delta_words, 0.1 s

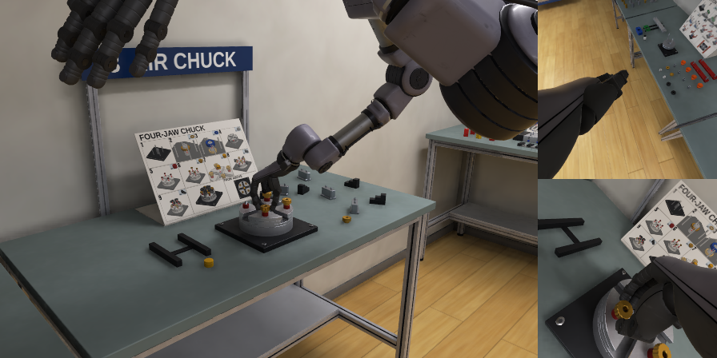R -6 458 1209, 0 100 0, -87 0 49, 24, tips 12 27 124, 22 66 127, 5 64 125, -12 43 56, -28 40 51. L -108 8 480, -6 87 50, 64 -35 69, 29, tips 55 -104 74, 30 -143 97, 5 -154 102, -20 -144 98, -44 -120 88. Base. Camera 1410, 0 30 95, 100 -1 0

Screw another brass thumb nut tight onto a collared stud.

R near 2 tipaway 0 open 12t502493500i501508499m500508500r500498505l500499504 L right 0 close 1t500500500i500500501m500500500r500500500l500498497 B500500500
